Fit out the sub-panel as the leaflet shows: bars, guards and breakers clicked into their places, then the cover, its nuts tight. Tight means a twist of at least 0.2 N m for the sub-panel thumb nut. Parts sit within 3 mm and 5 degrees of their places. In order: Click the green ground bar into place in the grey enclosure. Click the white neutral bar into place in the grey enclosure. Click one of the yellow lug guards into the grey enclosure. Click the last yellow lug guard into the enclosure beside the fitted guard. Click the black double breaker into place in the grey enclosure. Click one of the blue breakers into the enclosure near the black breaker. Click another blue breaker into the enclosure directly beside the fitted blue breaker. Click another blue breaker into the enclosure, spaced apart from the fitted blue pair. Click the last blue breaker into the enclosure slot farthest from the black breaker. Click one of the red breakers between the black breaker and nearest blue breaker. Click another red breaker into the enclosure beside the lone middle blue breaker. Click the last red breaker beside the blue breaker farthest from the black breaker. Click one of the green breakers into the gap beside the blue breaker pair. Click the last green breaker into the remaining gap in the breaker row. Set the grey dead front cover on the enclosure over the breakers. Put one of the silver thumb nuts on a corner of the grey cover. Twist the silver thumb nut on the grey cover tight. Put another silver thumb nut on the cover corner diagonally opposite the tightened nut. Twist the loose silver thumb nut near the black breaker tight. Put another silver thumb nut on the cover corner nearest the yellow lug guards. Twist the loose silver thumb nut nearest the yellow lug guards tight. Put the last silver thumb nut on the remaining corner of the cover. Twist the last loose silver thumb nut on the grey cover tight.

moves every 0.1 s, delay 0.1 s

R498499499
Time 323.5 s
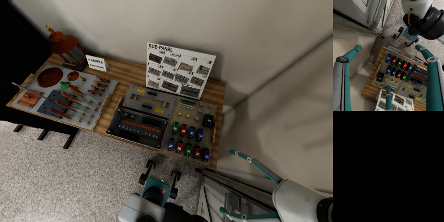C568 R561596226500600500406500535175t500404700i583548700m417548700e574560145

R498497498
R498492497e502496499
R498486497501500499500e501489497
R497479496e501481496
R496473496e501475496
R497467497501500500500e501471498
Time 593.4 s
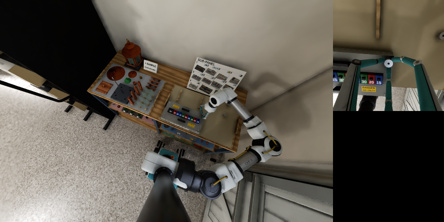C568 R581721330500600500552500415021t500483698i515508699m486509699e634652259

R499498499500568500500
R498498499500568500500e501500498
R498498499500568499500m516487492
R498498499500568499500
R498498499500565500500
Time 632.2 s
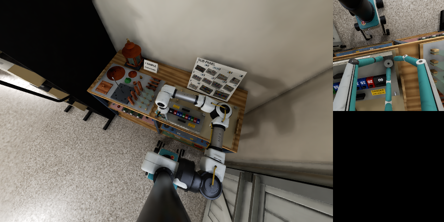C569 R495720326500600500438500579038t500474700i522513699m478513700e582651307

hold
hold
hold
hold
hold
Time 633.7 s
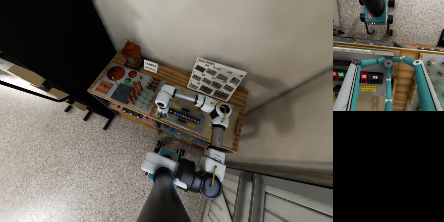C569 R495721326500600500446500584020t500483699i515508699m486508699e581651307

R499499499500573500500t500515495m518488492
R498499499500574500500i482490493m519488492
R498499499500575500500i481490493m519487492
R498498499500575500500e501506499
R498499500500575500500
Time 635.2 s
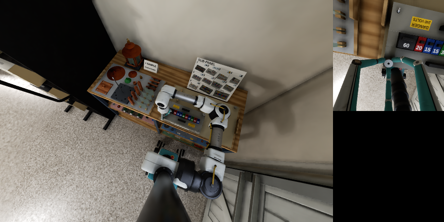C568 R495721327500600500559500419020t500484698i515508699m486508699e581655307

R499499500500575500500
R499499500500575500500
R499499499500575500500
R499499500500575500500
R499499499500575500500m520486491
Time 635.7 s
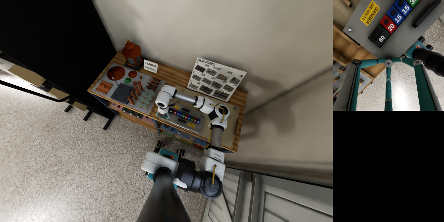C568 R495721327500600500461500408020t500484698i515508699m486508699e581657307

R498498499500575500500
R498498499500575500500
R499499500500575500500
R499499499500571500500
R499499499500552500500
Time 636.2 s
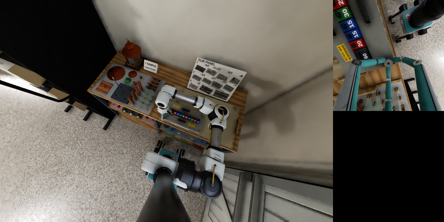C569 R495721327500600500401500485020t500484698i515508699m486508699e581659307

R498498499500530500500
hold
hold
hold
hold
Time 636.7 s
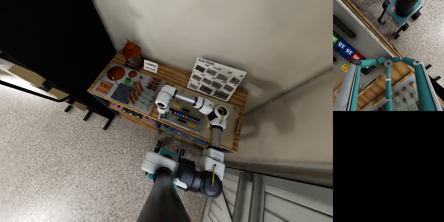C569 R495721327500600500401500511020t500483698i515508699m486508699e581660307

R499499500500499500500t500511497i485493495m515489494
R499499500500494500500t500504499i495498498m505496498
R499499500500474500500t500499500i501500500m500501500
R499499499500453499500t500499500i501501500m499501500
R499499499500437499500t500498500i502500500m499501500
R499499499500429499500t500498500i502500500m498502500
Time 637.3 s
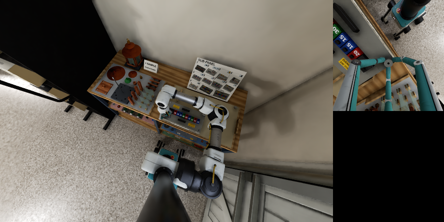C569 R495721327500600500402500480025t500481699i516510699m484509699e581659307

R499499499500426500500t500495500i505502500m495504500
R499499499500425500500
R499499500500424500500m496502500
R499499500500424500500t500498500i501501500
R499499500500424500500i501501500
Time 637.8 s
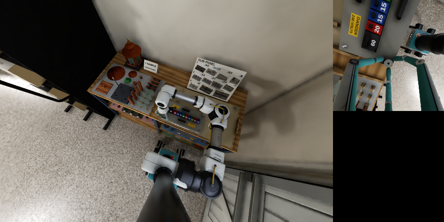C569 R495721327500600500466500406036t500476699i521512699m478513699e581656307

R499499499500424500500
R499499499500424500500
R499500499501425500500
R499500499501425500500
R499499499500425500500
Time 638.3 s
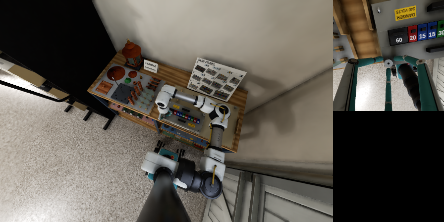C569 R495721327500600500564500423038t500475699i522513699m478512699e582654307

R498499500500424500500
R498499500500424500500
R498499500500424500500
R499499499500424500500
R499499499500424500500
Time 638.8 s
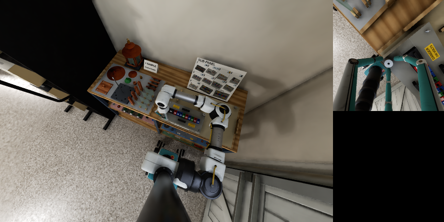C569 R495721327500600500599500516038t500475699i522513699m478512699e582653307

R499499499500425500500
R499499500500425500500
R499499500500425500500
R499500500500424500500
R499500499500424500500
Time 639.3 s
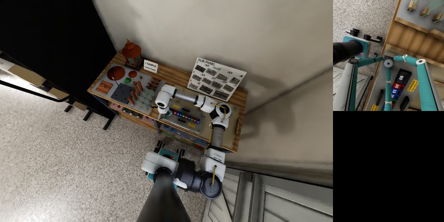C568 R495721327500600500546500589038t500475699i522513699m478512699e582652307

R499499499500424500500
R499499499500424500500
R498499499500424500500
R498499499500428500500
R498499500500448500500
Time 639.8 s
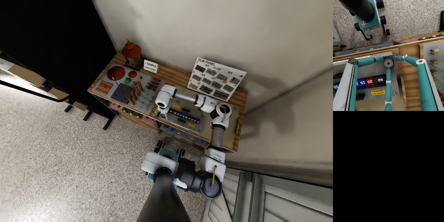C569 R495721327500600500438500578038t500475699i522513699m478512699e582651307

R499499500500470500500
hold
hold
hold
hold
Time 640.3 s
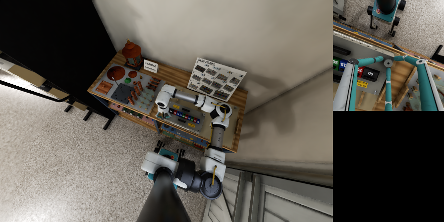C569 R495721327500600499414500551038t500475699i522513699m478512699e582651307

Rt500502500i498499500m502499500
R499500499500501500500t500507500i493496500m507496500
R499500499500503500500t500511500i490494500m510494500
R499500499500504500500t500501500i498499499m502499499
R499499499500506500500t500505498i492496497m508495497
R498499499500510499500t500511496i485491494m516491494
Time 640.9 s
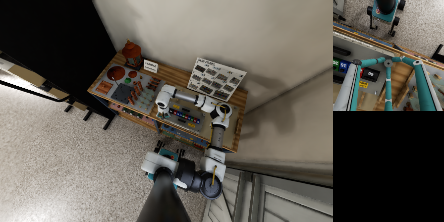C568 R495721327500600499416500554025t500481699i516509699m484509699e582651307

R499499499500528499500t500516495i480488492m521488492
R499499499500548500500
R499499499501564500500i480490493
R499499499501571500500m518487492
R498499499500573500500
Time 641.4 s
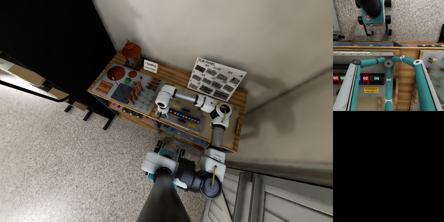C569 R495721327500600500446500584020t500483698i515507698m486509699e582651307

R498499499500574500500t500513496i479491492
R499499499500575500500
R499499499500575500500e500507500
R499499499500575500500
R499499499500575500500
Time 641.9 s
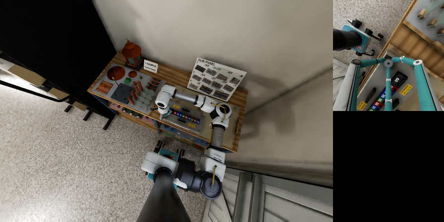C569 R495721326500600500552500585020t500483698i514508699m486508699e582653307

R499499499500575500500
R498499499500575500500
R499499499500575500500
R499499499500575500500
R498499499500575500500
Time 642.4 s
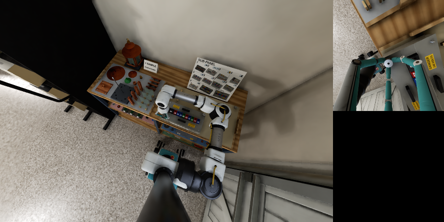C569 R495721326500600500600500499020t500483698i514508699m486508699e582654307

R498499499500575500500
R498499499500575500500
R498499499500575500500
R498499499500575500500
R499499500500575500500
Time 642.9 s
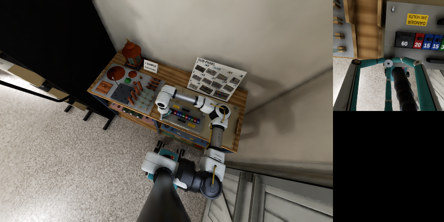C569 R495721326500600500551500414020t500483698i514508699m486508699e582655307

R499499500500575500500
R499499500500575500500
R498499500500575500500
R498499500500575500500
R498499500500575500500
